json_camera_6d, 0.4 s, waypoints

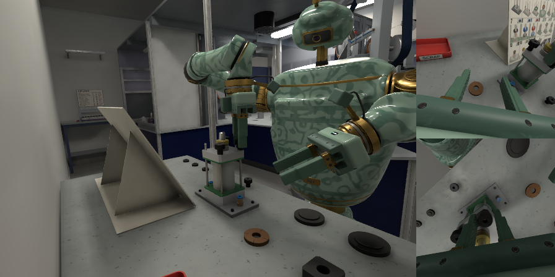R 81 8 561, 4 98 17, 17 16 -97, 31. L 141 60 410, -87 45 19, 12 -18 98, 57. Base. Camera 1125, -5 -98 -18
{"right": {"position": [0.081, 0.008, 0.561], "rotation": [0.985, -0.069, 0.159, 0.168, 0.160, -0.973], "gripper": 0.031}, "left": {"position": [0.141, 0.060, 0.410], "rotation": [-0.477, -0.873, -0.107, 0.116, -0.183, 0.976], "gripper": 0.057}, "base": [0.000, 0.000, 0.000]}

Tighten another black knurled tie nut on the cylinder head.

{"right": {"position": [0.081, 0.008, 0.561], "rotation": [0.548, -0.163, 0.820, 0.835, 0.053, -0.547], "gripper": 0.031}, "left": {"position": [0.141, 0.060, 0.410], "rotation": [-0.477, -0.873, -0.107, 0.116, -0.183, 0.976], "gripper": 0.057}, "base": [0.000, 0.000, 0.000]}
